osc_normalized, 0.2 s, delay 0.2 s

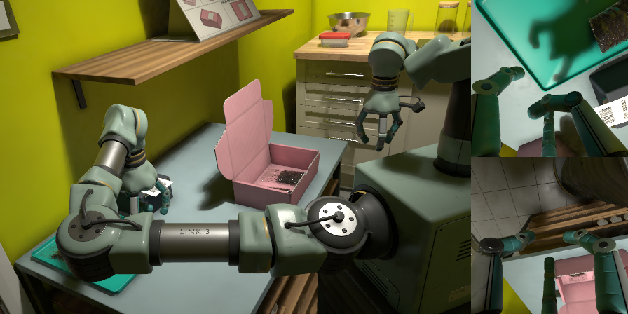R 384 -139 943, 0 1 -100, 1 100 1, 47, tips 0 -32 146, 27 16 146, -27 16 146. L 400 497 888, 4 3 -100, 74 67 4, 62, tips 0 -21 112, 43 -24 149, -39 -24 149. Base. Camera -357 476 1413, 85 -24 -48, -32 -94 -8

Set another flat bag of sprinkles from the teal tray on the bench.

[0.002, -0.001, -0.001, 0.000, 0.000, 0.000, 0.34, 0.000, 0.000, 0.000, 0.000, 0.000, 0.000, 0.000, 0.000, 0.000, 0.181, 0.202, -0.055, -0.015, 0.012, -0.001, 0.14, 0.000, 0.000, 0.000, 0.000, 0.000, 0.000, 0.000, 0.000, 0.000, 0.000, 0.000, 0.000]
